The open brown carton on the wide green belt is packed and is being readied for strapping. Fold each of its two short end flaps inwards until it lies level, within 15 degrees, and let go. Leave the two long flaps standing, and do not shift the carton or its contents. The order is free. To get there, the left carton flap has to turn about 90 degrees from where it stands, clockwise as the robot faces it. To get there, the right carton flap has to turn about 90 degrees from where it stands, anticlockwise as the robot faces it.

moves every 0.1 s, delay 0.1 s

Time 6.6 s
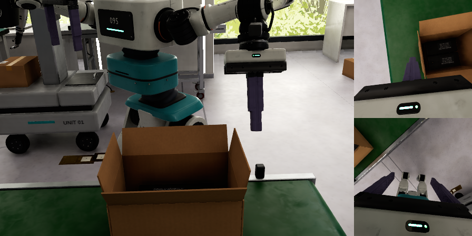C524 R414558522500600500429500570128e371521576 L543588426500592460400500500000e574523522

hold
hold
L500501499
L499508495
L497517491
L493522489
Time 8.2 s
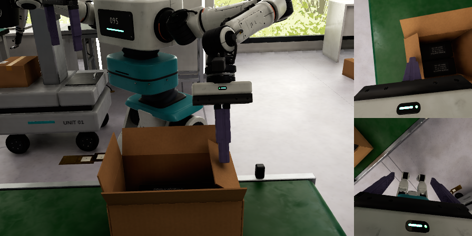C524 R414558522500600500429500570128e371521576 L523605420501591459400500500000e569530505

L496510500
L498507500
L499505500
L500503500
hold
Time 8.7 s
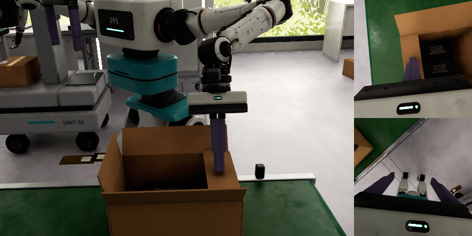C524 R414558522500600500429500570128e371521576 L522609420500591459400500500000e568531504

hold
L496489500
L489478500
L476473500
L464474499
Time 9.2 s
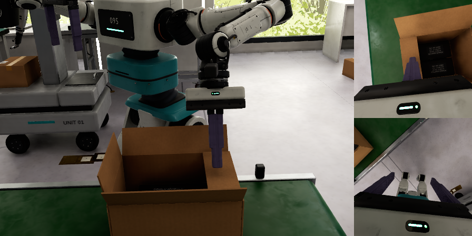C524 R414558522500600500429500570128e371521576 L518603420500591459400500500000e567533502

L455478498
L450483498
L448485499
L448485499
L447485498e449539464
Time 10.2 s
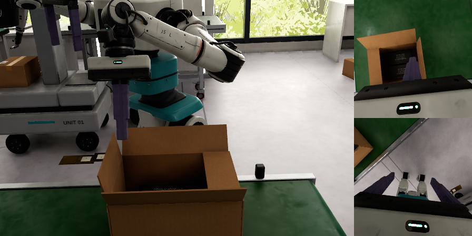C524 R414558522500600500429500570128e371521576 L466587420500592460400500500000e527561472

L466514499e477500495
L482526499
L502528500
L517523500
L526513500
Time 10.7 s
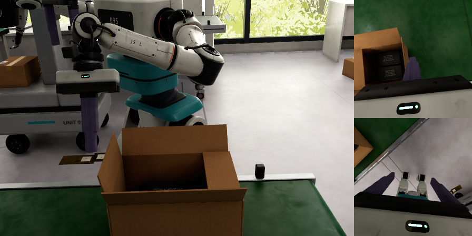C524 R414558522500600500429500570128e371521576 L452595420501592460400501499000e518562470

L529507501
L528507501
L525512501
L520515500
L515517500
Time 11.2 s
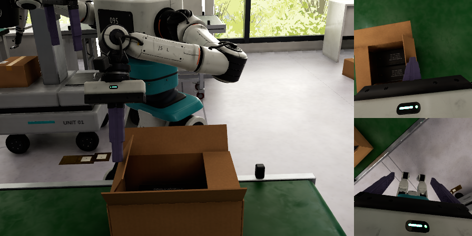C524 R414558522500600500429500570128e371521576 L468602420500591459400500500000e536561475

L509515500
L505512501
L503509500
L501506500
L501504500
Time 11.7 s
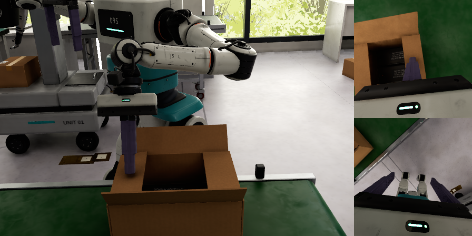C524 R414558522500600500429500570128e371521576 L471609420500591459400500500000e539561477

hold
L500500500
hold
L499498500499500500540
L500488501498500500540
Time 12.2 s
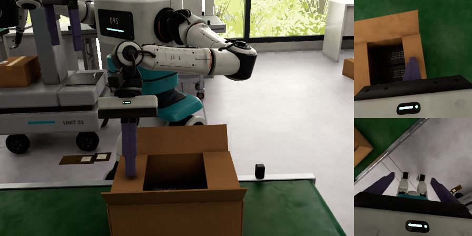C524 R414558522500600500429500570128e371521576 L472610420500591459400500500000e539561477

L500475503496500500540
L500463506494500500540
L500456509493500500540
L500453515492500500540
L500454520491500499540
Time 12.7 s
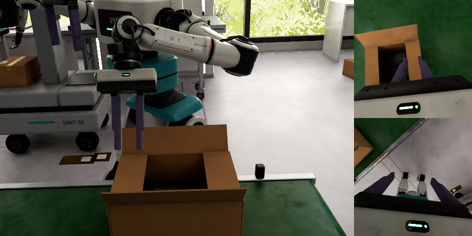C524 R414558522500600500429500570128e371521576 L471589425500586449400499500055e540558477

L500459523492500499540e496491497
L499465524493500500540e495492497
L500475519495499500533e495494497
L500484513497500500500e496495498
L500493506499500499500e497496498
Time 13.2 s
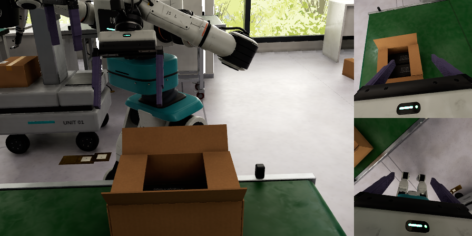C524 R414557522500600500429500570128e371521576 L472572435500579438400500500128e538554476

L499498502
hold
hold
hold
hold
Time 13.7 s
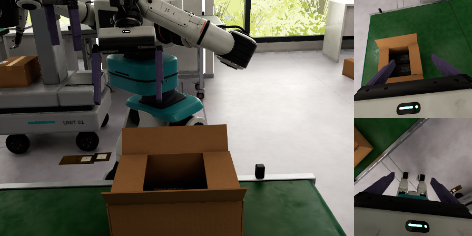C524 R414557522500600500429500570128e371521576 L472572436501579439400500500128e538553475

hold
hold
hold
hold
hold
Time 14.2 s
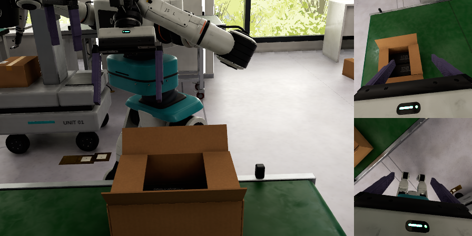C524 R414558522500600500429500570128e371521576 L471572436501579439400500500128e538553475

hold
hold
hold
hold
hold
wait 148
done
